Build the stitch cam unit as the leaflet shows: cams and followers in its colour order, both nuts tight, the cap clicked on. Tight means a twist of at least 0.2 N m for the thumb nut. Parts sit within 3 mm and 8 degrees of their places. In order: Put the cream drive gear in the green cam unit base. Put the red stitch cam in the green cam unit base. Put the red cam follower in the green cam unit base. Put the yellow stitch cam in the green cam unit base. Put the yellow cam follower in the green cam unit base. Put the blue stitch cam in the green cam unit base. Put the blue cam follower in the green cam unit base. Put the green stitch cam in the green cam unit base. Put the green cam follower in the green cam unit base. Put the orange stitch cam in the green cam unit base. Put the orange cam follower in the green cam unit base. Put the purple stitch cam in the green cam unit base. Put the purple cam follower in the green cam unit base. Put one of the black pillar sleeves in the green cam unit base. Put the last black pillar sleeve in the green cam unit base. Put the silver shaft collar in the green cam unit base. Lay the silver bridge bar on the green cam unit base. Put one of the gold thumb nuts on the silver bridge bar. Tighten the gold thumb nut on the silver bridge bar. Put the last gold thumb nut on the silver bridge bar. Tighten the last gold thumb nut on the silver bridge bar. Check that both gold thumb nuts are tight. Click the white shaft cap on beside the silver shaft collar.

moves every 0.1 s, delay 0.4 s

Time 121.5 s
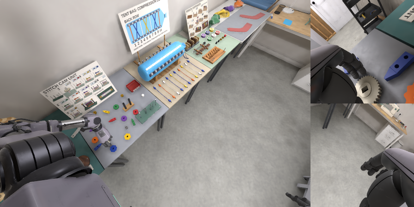C563 R631650206500600501571500571096t515488623i526605624m505606625r484606622l460602603e574616118 L413724286500600499442500581062t515491624i524416625m505413625r489460566l473463560e370612270 E545562

Lm500504500
Lt500501500i500505500m500500501
Li500505500m500499500
Li500505500
Lt500495500i500501500m500501500
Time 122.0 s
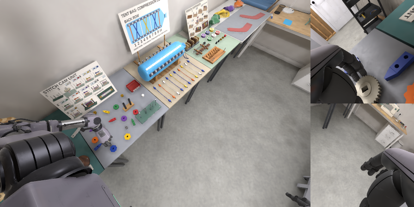C563 R631650206500600501571500571096t515488623i526605624m505606625r484606622l460602603e574616118 L413724286499600500442500581051t515487624i523420626m505422625r489460566l473463560e370612270 E545562

L500502501t500490500i500503500m500504500r500500498l500500498
Lt501486499i500505499m500506499r500500497
L500502500501500500500t501488499i499507499l500500497
Lt501488499i499507499m500507499r500500497
Lr500500497l500500498
Ll500500498
L500501500r500500497l500500498
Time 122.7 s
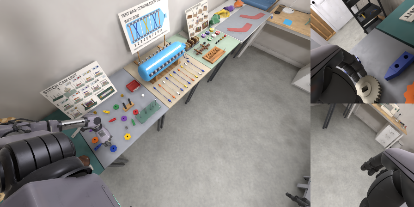C563 R631650206500600501571500571096t515488623i526605624m505606625r484606622l460602603e574616117 L413724286499600500442500581049t515486625i523421625m505422625r489460564l473462558e370612270 E545562

L500499500
L500496500r500499497l500499498
L500492500
L500490501
L500490500r500499499l500499498
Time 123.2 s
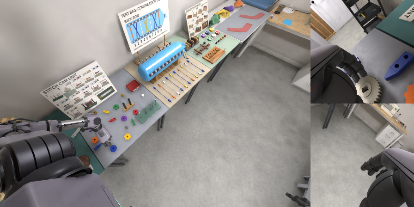C563 R631650206500600501571500571096t515488623i526605624m505606625r484606622l460602603e574616118 L413724286499600500442499581049t515486625i523422625m505423625r489460559l473462554e370612270 E545562

L502490501
L503489502
L512488509500499500500r500499499l500499499
L524487517500497500500
L534487525500496500500
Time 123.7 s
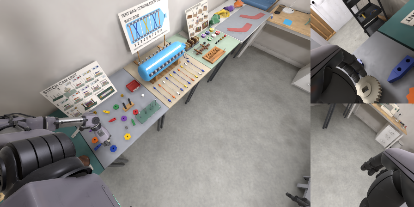C563 R631650206500600501571500571096t515488623i526605624m505606625r484606622l460602603e574616117 L414719286499600500442499581049t515486625i523422625m505423625r488458557l472461551e369605275 E545562

L537487527500496500500
L536488526500496500500
L535489526500496499500
L535487525500496499500
L534484525500497500500
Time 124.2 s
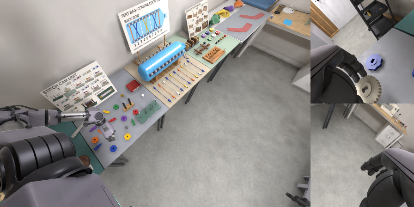C563 R631650206500600501571500571096t515488623i526605624m505606625r484606622l460602603e574616118 L424713294499600500438499579049t515486625i523422625m505423625r488457556l472460551e370604280 E545562

L533480524500498500500
L532478523500498500500
L533475522500498500500
L531475521500498500500
L529475519500498500500
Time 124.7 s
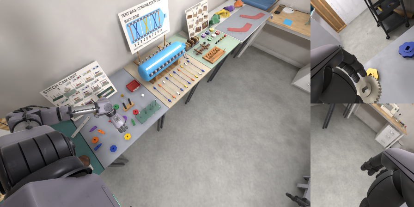C563 R631650206500600500571500571096t515488623i526605624m505606625r484606622l460602603e574616118 L442706307499600500434499575049t515486625i523422625m505423625r488457556l472460551e376612283 E545562

L529475519500498500500
L529479517500498500500
L526485517
L522491517
L521495518
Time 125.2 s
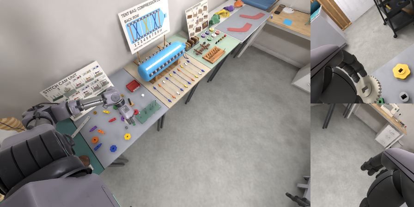C563 R631650206500600501571500571096t515488623i526605624m505606625r484606622l460602603e574616118 L458693317499600500431499572049t515486625i523422625m505423625r488457556l472460551e384618289 E545562

L520498518
L520500519
L520500520501499500500
L522501520
L521503519
